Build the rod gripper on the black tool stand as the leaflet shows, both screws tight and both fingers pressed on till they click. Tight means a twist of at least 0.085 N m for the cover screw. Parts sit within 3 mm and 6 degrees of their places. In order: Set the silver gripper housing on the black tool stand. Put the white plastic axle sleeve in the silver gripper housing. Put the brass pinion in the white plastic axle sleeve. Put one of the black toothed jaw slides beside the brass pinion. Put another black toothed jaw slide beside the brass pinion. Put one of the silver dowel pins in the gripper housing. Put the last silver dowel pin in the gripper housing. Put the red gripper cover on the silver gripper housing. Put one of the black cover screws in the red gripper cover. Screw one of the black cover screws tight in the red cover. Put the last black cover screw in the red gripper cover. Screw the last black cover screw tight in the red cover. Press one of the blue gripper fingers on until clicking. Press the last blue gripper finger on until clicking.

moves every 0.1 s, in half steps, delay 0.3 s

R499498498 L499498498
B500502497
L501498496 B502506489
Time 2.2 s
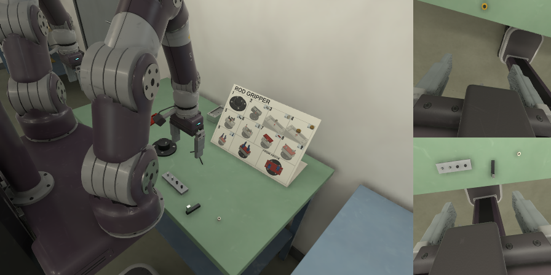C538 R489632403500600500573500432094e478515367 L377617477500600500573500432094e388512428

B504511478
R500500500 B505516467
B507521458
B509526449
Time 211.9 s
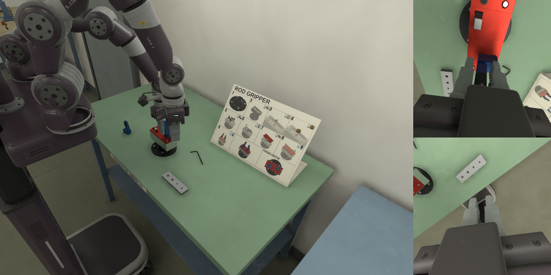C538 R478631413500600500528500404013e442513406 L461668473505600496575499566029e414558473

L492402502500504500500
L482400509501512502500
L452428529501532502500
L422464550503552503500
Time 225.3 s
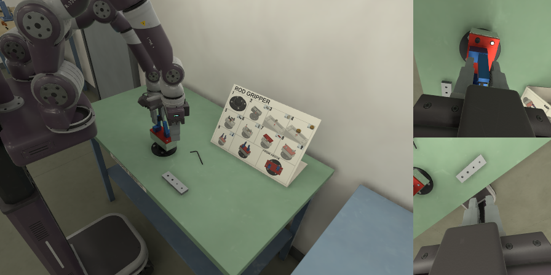C538 R478631413500600500528500404013e442513406 L451661485500600500573500569028e415545479

L420472550498478501500
L410488557500474500500
L408490558501474502500
L407490556501474502500
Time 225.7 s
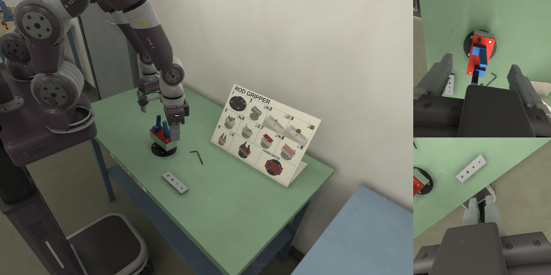C538 R478631413500600500528500404013e442513406 L444645489500600500568500573094e407530481

L409490553501474502500
L416490549501476502500
L425492545501480502500
L445494533501486502500
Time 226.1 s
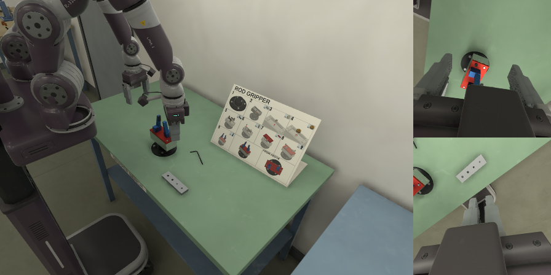C538 R478631413500600500528500404013e442513406 L425643501501600500553500585094e397523490

L466498519501490502500
L481500507
L492498502
hold
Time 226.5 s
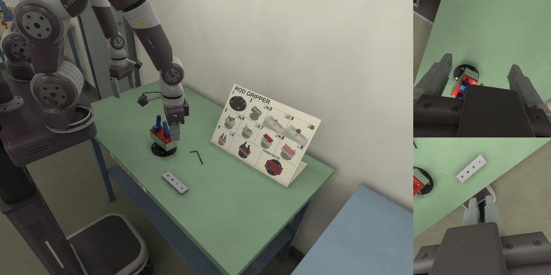C538 R478631413500600500528500404013e442513406 L410641510501600500540500592094e389519497

hold
hold
hold
hold
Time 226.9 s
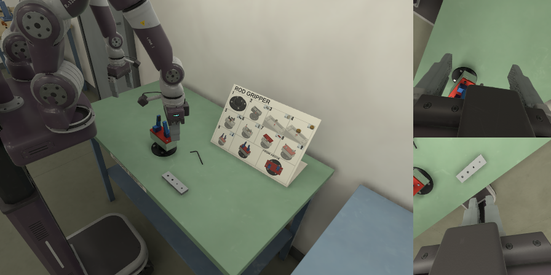C538 R478631413500600500528500404013e442513406 L408641511500600500538500592094e388519498

hold
hold
hold
hold
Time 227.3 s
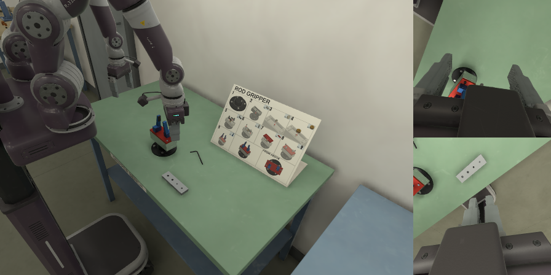C538 R478631413500600500528500404013e442513406 L408641511500600500538500592094e388519498

hold
hold
hold
hold
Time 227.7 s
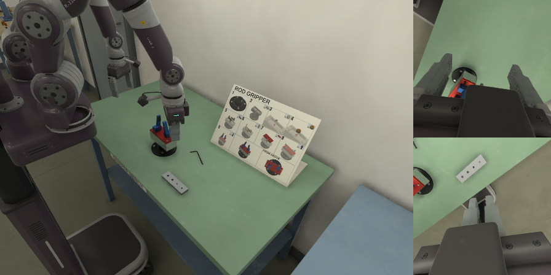C538 R478631413500600500528500404013e442513406 L408641511500600500538500592094e388519498

done
